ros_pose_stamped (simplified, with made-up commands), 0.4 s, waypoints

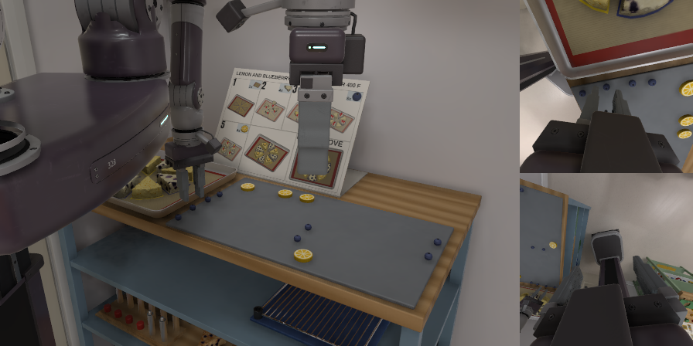R 348 -34 325, 0 0 -100, 0 -100 0, 94. L 84 421 52, 0 -1 -100, 76 65 -1, 28. Base. Camera 342 -503 480, -10 92 -37, 99 11 -1
right_pose: {position: {x: 0.3477, y: -0.0338, z: 0.3248}, orientation: {x: 1.000, y: 0.000, z: -0.001, w: 0.001}}
right_gripper: {position: 0.0940}
left_pose: {position: {x: 0.0839, y: 0.4214, z: 0.0522}, orientation: {x: 0.419, y: 0.908, z: -0.003, w: 0.001}}
left_gripper: {position: 0.0276}
base: {forward: 0.0000, left: 0.0000, turn_left: 0.000}

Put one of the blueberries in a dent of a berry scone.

right_pose: {position: {x: 0.3478, y: -0.0329, z: 0.3249}, orientation: {x: 1.000, y: 0.000, z: -0.001, w: 0.000}}
left_pose: {position: {x: 0.0832, y: 0.4228, z: 0.0264}, orientation: {x: 0.419, y: 0.908, z: -0.003, w: 0.002}}
base: {forward: 0.0000, left: 0.0002, turn_left: 0.000}
